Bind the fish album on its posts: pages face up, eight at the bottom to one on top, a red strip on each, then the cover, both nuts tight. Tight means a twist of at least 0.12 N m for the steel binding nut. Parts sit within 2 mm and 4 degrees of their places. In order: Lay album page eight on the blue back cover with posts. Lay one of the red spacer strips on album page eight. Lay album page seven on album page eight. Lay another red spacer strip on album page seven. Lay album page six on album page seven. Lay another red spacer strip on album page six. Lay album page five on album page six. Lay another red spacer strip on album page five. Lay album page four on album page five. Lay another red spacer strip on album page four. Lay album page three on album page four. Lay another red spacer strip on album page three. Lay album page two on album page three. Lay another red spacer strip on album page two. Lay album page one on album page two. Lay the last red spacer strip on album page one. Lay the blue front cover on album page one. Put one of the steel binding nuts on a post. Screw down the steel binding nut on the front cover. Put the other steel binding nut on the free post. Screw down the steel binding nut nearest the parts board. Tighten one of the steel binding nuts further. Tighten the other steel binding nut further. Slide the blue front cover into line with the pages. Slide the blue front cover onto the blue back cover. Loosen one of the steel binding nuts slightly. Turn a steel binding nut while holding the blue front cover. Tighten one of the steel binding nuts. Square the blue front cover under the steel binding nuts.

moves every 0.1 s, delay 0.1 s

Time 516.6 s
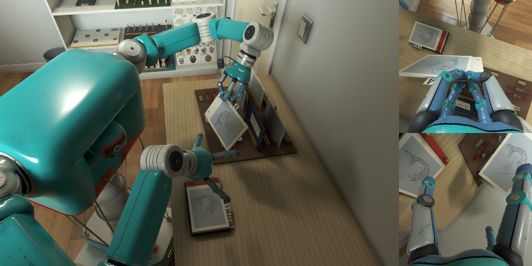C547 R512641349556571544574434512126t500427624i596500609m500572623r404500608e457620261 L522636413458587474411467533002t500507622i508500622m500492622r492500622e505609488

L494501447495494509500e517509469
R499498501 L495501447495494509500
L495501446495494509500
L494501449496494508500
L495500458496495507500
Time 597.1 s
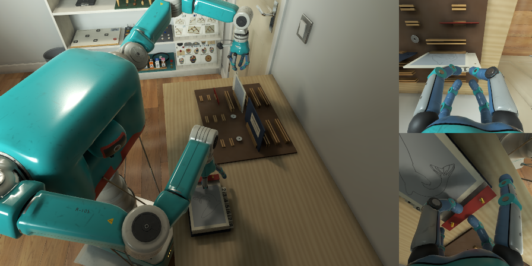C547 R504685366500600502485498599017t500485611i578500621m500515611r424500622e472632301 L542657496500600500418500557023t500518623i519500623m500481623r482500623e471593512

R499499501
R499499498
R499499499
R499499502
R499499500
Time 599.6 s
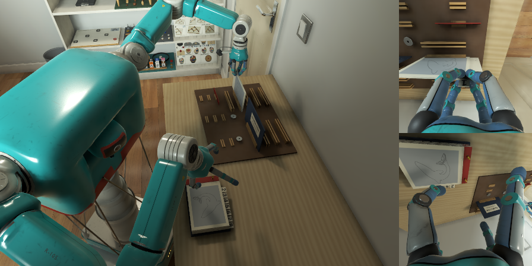C547 R507648353535584541550446568102t500442623i591500613m500557623r404500609e462631271 L541663496499600500418499557008t500510624i510500624m500489624r488500624e472594512

R509483494515521495500i503500498r499500499e493506493 L497444500t500475481i467500471m500532473r534500472
R509493499510513497500t500498500 L496442500t500476482i469500473m500530475
R506498501505506499500i503500497 L496444497r532500473
Ri504500496 L495449492499500502500t500477483
R500499501 L494465479498498504500
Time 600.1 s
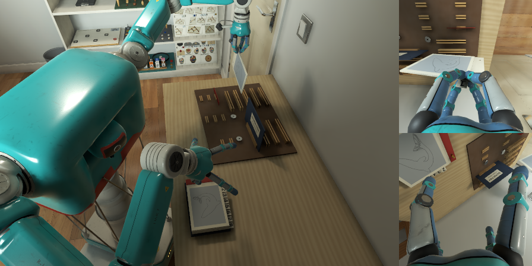C547 R512640350555571544563430534126t500427623i593500612m500573623r405500610e458635267 L540634495500600500418500557003t500507622i508500622m500491622r491500622e469589511

L493483465497496506500
L491496455497495508500e520509493
L490501449496495509500
L490503446495494509500
L490505447495494509500
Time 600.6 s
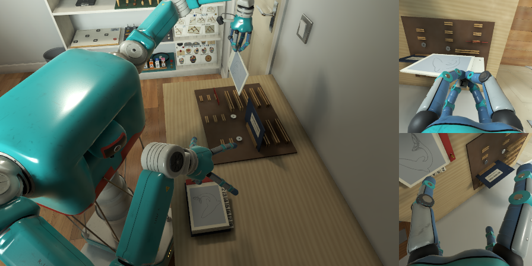C547 R512640350555571544563430534126t500427624i596500608m500573623r405500610e458635267 L536626475488599495414492551003t500507622i508500622m500491622r492500622e479593508

L490505447496494510500
L490504447496494510500
L490504447495494509500
L490504447495494509500
L490504447496494509500
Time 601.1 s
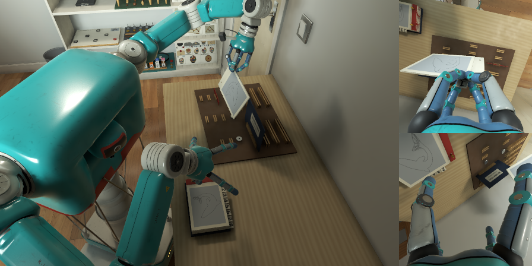C547 R512640350555571544563430534126t500427624i596500608m500573623r405500610e458635267 L530629445472595485411481542003t500507622i508500622m500491622r492500622e494601499

L490505447496494509500
L490505447495494509500e521509475
L490504447495494509500
L490504448495494508500
L490505447495494509500
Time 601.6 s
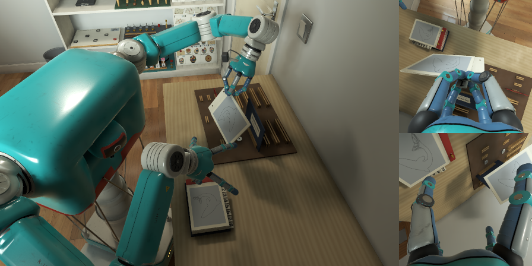C547 R512640350555571544563430534126t500427624i596500608m500573623r405500610e458635267 L525632415459587474412468534003t500507622i508500622m500491622r492500622e507607485

L490504447496494509500i469501472r532501474
L490504448496494509500
L490504448495494509500
L490504450495494508500
L492503459496495506500
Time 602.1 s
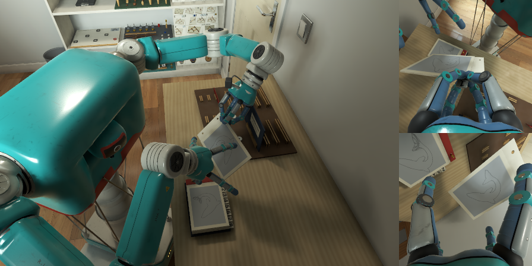C547 R512640350555571544563430534126t500427624i596500608m500573623r405500610e458635267 L520636385448576462415455527003t500507622i508500622m500491622r492500623e516615468

L494502470497497505500e505504480
L496501485
L498499496
L499498500500499500500
L499498501
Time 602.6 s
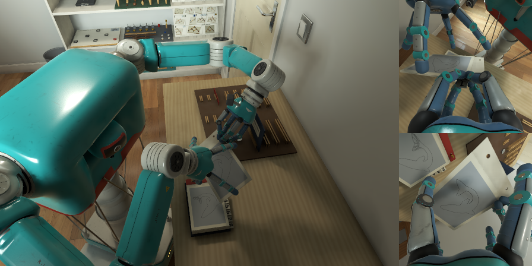C547 R512640350555571544563430534126t500427624i596500608m500573623r405500610e458635267 L517637371444571456417450525003t500507622i508500622m500491622r492500623e518617459

hold
R499499501500501500500
R499502502501503502500
R500506504502504504500
R503510507502504504500
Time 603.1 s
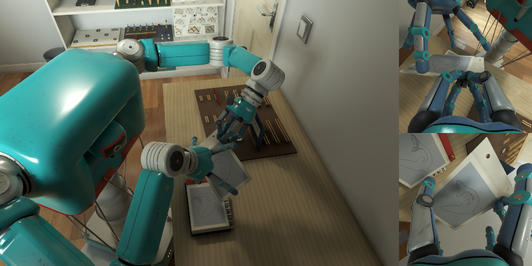C547 R512641351555571544564430532126t500427624i596500608m500573623r405500610e459635268 L517637371444571456417450524003t500507622i508500622m500491622r492500623e518617459

R505512508501503503500t500504500m500495500
R505509506t500505500
R503505504 Li469501472r531501474
R501501502500500500500t500503499m500496499 Li469501472r531501474
Rt500503500m500496500 Li469501472r531501474
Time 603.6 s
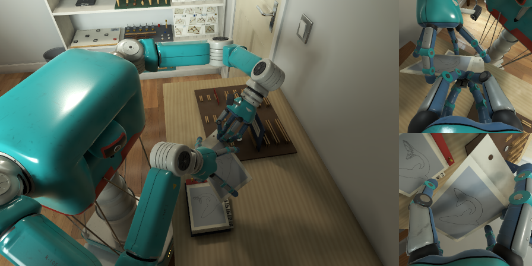C547 R515646354554573543569433528123t500432624i596500608m500568624r405500610e460638271 L517637371444571456417450524003t500507622i508500622m500491622r492500623e518617459

Rt500503500m500496500 Li469501472r531501474
Rt500503500m500495500 Li469501472r531501474
Rt500503500 Li469501472r531501474
Rt500503500m500499500 Li469501472r531501474
Rt500500501m500497501 Li468501472r531501474
Rt500503501i498500502m500492502r501500501 Li468501472r531501474
Ri497500503r503500502 Li468501472r531501474
Rt500504500i496500504m500493501r504500503 Li468501471r531502474
